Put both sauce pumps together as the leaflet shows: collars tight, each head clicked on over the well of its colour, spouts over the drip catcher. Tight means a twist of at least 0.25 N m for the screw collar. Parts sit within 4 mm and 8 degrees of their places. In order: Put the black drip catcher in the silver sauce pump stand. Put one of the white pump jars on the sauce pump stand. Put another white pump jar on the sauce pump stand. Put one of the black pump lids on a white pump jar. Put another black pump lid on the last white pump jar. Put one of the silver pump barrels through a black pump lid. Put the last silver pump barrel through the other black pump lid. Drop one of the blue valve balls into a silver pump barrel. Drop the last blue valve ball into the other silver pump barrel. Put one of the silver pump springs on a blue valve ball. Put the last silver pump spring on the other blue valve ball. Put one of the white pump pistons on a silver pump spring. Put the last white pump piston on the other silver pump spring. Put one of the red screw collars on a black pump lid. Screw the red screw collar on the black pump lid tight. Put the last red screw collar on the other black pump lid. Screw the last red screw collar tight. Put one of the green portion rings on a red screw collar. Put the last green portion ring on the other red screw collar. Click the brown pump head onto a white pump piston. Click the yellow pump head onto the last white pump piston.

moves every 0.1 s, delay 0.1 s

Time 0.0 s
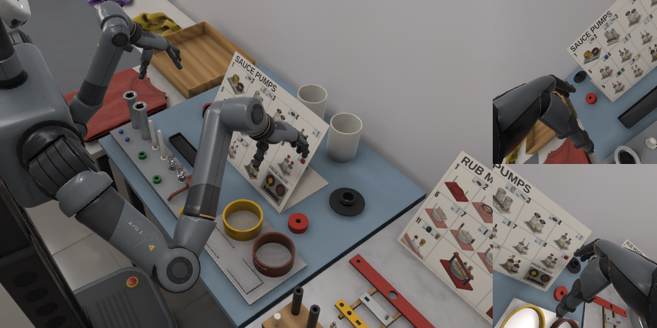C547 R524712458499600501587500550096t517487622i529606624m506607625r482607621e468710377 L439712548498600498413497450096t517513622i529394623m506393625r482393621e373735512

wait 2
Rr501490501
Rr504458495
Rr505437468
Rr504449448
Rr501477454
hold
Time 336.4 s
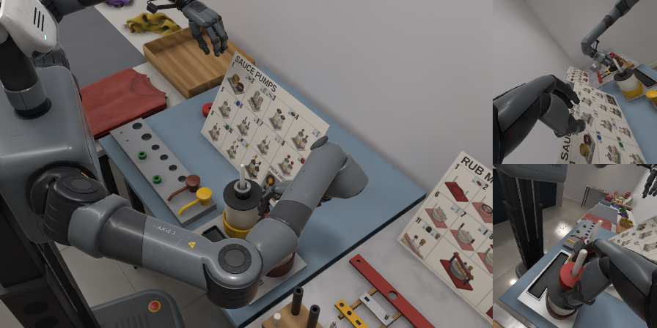C547 R524726418471592474432500573066t517505624i527587625m506588625r487540567e499667350 L481687537526594477428535560034t516479624i526428625m506428625r487460566e367661547

Rt500504500i500495500m500495500
Rt500504500i500495500m500495500
Rt500504500i500495500m500495500
Rt500504500i500499500m500495500
Rt500504500i500501500m500495500
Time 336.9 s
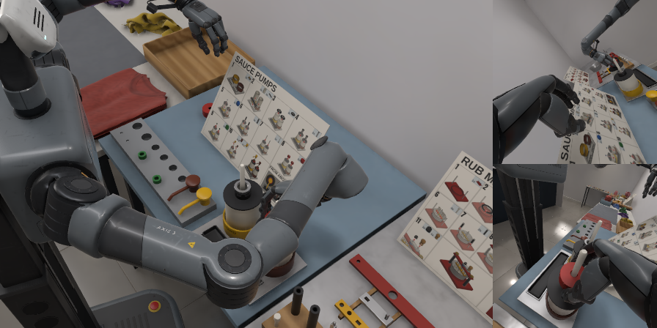C547 R524726418471592474432500573051t517512624i527580625m506579625r487540567e499667350 L481687537526594477428535560034t516479624i526428625m506428625r487460566e367661547

Rt500503500i500498500m500499500
Rt500509500i500495500m500496499r500500498
R500500500t501515498i499492499m500493498r500500497
Rt501516498m500492498
Rt501517498i499491499m500491498r500500497
Rr500500497
Rr500500497
Rm500491498r500500497
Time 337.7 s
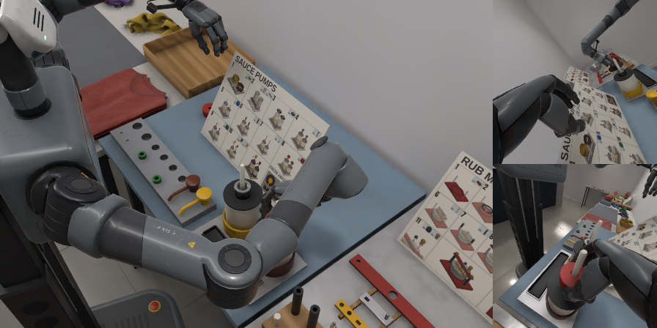C547 R524726418471592474432500573048t517514624i526578625m506579625r487540562e499667350 L481687537526594477428535560034t516479624i526428625m506428625r487460566e367661547

hold
R500500500500503500500r500501497
R500500500500506500500
R500501499500510500500
R501501499500513500500r500501499
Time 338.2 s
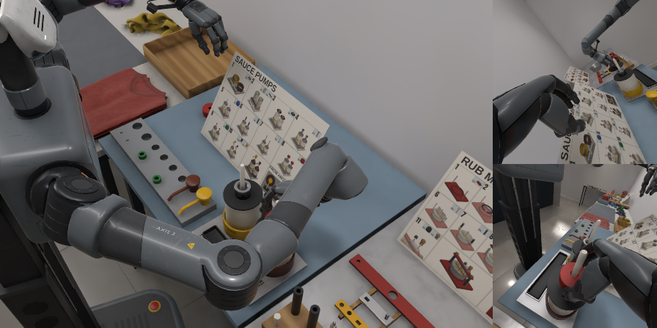C547 R524726418470592475436500577048t517514624i526578625m506578625r487541558e498667347 L481687537526594477428535560034t516479624i526428625m506428625r487460566e367661547

R501501499500514500500
R501501499500514500500
R501501499500514500500
R501501499500514500500
R501501499500514500500
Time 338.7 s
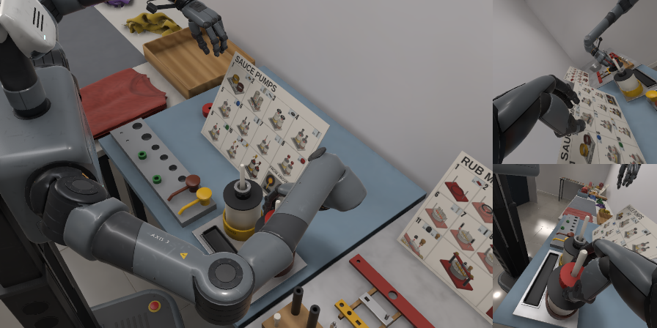C547 R524726418465592484458500591048t517514624i526578625m506578625r487542557e495666340 L481687537526594477428535560034t516479624i526428625m506428625r487460566e367661547

R500501498500514500500
R500501498500514500500e492491486
R500501498500514500500
R500501499500514500500
R500501499500514500500
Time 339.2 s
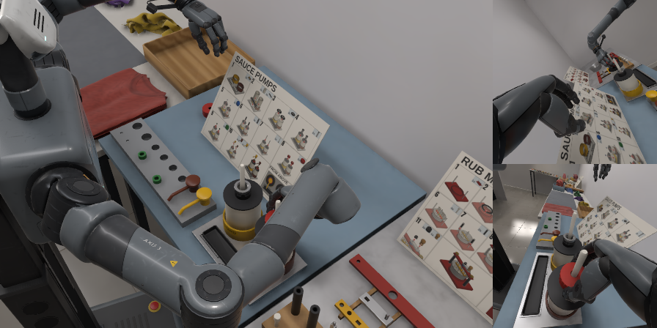C547 R523726418462592493483500599048t516514624i526578625m506578625r487542557e491662333 L481687537526594477428535560034t516479624i526428625m506428625r487460566e367661547

R500501499500514500500
R500501498500514500500
R500501498500514500500
R500501498500514500500
R500501498500514500500
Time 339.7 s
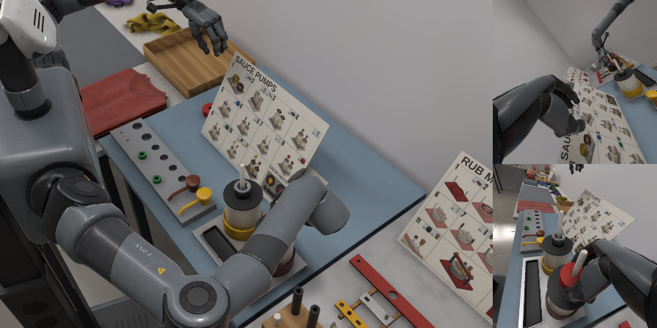C547 R523726417461592503509500600048t516514624i526578625m506578625r487542557e486659327 L481687537526594477428535560034t516479624i526428625m506428625r487460566e367661547

R500501498500514500500
R500501499500514500500
R499501499500514500500
R499501499501514500500
R500501499500514500500
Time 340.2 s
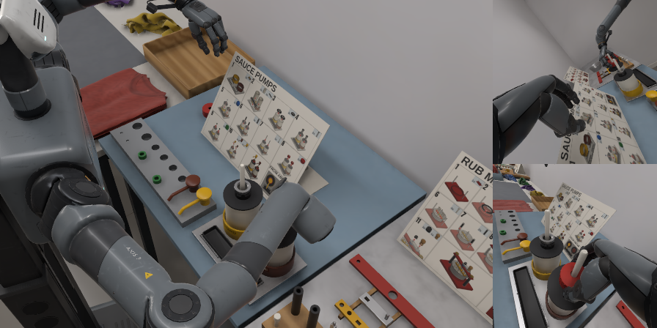C547 R523726417463592512532500595048t516514624i526578625m506578625r487542557e481656323 L481687537526594477428535560034t516479624i526428625m506428625r487460566e367661547

R500501499500514500500
R499501499500514500500
R500501499500515500500
R500502499500515500500t503517498r500501499
R499502499500514500500
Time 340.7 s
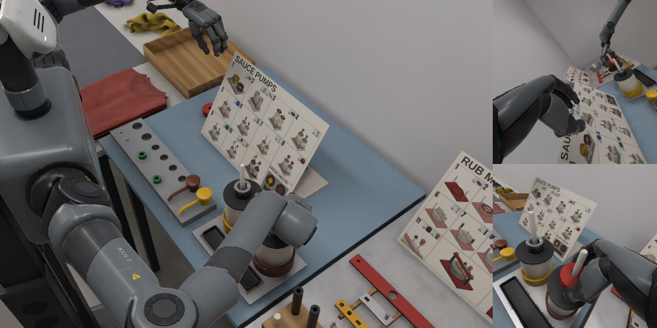C547 R523726417468592522558500581048t517514624i526578625m506578625r487542557e475651318 L481687537526594477428535560034t516479624i526428625m506428625r487460566e367661547

R499501499500514500500
R499501499500514500500
R499502499500514500500
R499502499500514500500
R499501499500514500500
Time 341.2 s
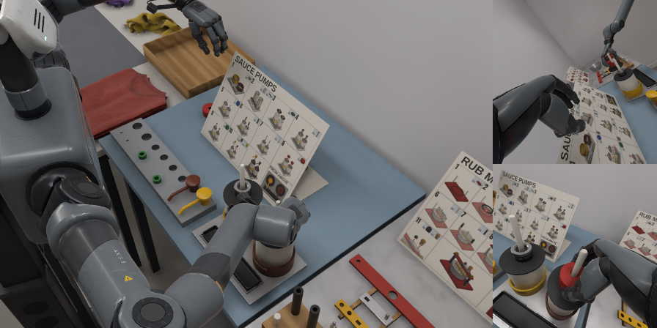C547 R523726417475592530577500564048t518514624i526578625m506578624r486543556e471650316 L481687537526594477428535560034t516479624i526428625m506428625r487460566e367661547

R499502500499514500500
R499502500499514500500
R499502500500514500500
R499502500500515500500
R499502500500515500500
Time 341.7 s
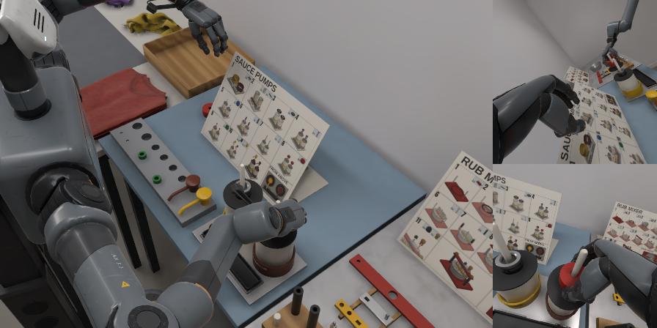C547 R522726417484592535591500542048t518514624i526578625m506578624r486543556e470653314 L481687537526594477428535560034t516479624i526428625m506428625r487460566e367661547

R500502500500514500500t501517497e502504500
R500502500500514500500
R500501500500514500500
R500501500500515500500
R500501500499515500500
